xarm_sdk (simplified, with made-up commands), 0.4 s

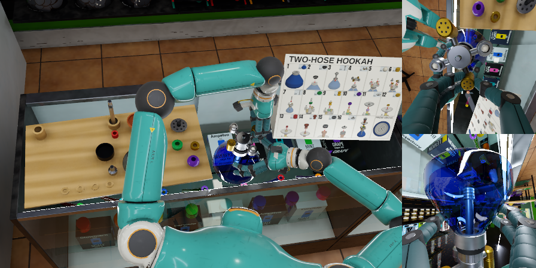R 407 32 87, 8 90 -42, -100 8 -2, 90, tips 0 -52 146, 12 62 148, -12 49 147. L 444 15 188, -7 -4 -100, 91 42 -8, 13, tips 0 15 144, 12 -15 146, -12 -15 146. Base. Camera -257 95 1190, 54 6 -84, 22 -97 7
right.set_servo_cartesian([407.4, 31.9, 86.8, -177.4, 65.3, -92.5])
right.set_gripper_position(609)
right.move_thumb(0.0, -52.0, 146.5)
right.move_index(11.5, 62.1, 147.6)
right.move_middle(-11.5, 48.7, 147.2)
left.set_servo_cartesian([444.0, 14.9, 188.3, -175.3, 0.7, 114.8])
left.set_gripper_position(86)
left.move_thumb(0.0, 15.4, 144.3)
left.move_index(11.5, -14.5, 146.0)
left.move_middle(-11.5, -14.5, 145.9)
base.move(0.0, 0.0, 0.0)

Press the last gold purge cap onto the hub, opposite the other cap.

right.set_servo_cartesian([407.3, 32.8, 78.1, -178.2, 64.7, -92.9])
right.set_gripper_position(511)
right.move_thumb(0.0, -34.7, 146.4)
right.move_index(11.5, 47.5, 149.7)
right.move_middle(-11.5, 34.8, 146.7)
left.set_servo_cartesian([444.6, 15.7, 183.1, -175.2, 0.6, 114.8])
left.set_gripper_position(0)
left.move_thumb(0.0, 1.1, 137.7)
left.move_index(11.5, -2.4, 141.5)
left.move_middle(-11.5, -2.8, 141.2)
base.move(-0.2, 0.0, 0.0)
